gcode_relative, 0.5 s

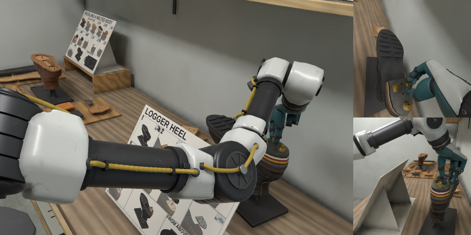R 513 -633 238, -1 0 -100, 99 -11 -1, 13, tips 16 32 125, 24 60 126, 6 60 125, -10 42 56, -22 42 51. Base. Camera -267 -396 658, 90 4 -44, 7 -100 4

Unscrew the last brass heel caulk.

G91 G1 X-0.6 Y0.3 Z-0.3 A-0.1 B0.0 C-49.0 S21.1
M100 (thumb) -0.1 -3.5 0.1
M100 (index) -0.6 3.8 0.0
M100 (middle) 0.1 3.2 0.0
M100 (ring) 0.1 -0.8 3.7
M100 (little) -0.5 -0.2 3.3
